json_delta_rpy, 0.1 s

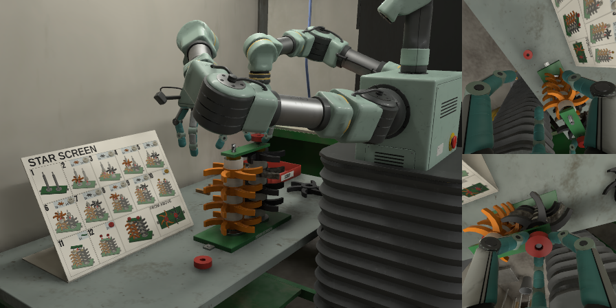R 402 115 1042, 0 0 -100, -73 -68 0, 36, tips 0 -26 145, 22 13 145, -23 13 146. L 387 389 1069, 0 0 -100, 100 0 0, 85, tips 0 51 147, 44 -25 147, -44 -25 147. Base. Camera -349 1233 1331, 59 -77 -25, -80 -61 1

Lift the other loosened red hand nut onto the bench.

{"right": {"rotation": {"roll": 0.2, "pitch": 0.2, "yaw": 12.8}, "grip": 0.15}}
